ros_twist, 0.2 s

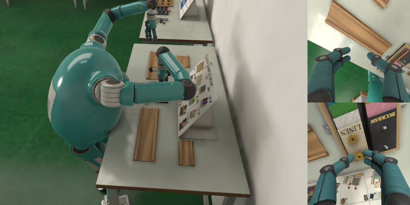R 391 6 915, 1 0 -100, 61 79 0, 23, tips 0 -21 146, 12 19 146, -12 20 146. L 450 380 1043, 0 0 -100, 13 -99 0, 40, tips 0 29 145, 12 -28 146, -12 -28 146. Base. Camera -58 -1113 1813, 26 72 -64, 94 -33 1

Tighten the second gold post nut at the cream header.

right_twist: {linear: {x: 0.002, y: -0.006, z: 0.003}, angular: {x: 0.00, y: -0.01, z: 1.91}}
right_gripper: {position: 0.023}
right_thumb: {thumb_x: 0.000, thumb_y: 0.000, thumb_z: 0.000}
right_index: {index_x: 0.000, index_y: 0.000, index_z: 0.000}
right_middle: {middle_x: 0.000, middle_y: 0.000, middle_z: 0.000}
left_twist: {linear: {x: 0.000, y: 0.000, z: 0.000}, angular: {x: 0.00, y: 0.00, z: 0.00}}
left_gripper: {position: 0.040}
left_thumb: {thumb_x: 0.000, thumb_y: 0.000, thumb_z: 0.000}
left_index: {index_x: 0.000, index_y: 0.000, index_z: 0.000}
left_middle: {middle_x: 0.000, middle_y: 0.000, middle_z: 0.000}
cmd_vel: {linear: {x: 0.000, y: 0.000}, angular: {z: 0.00}}
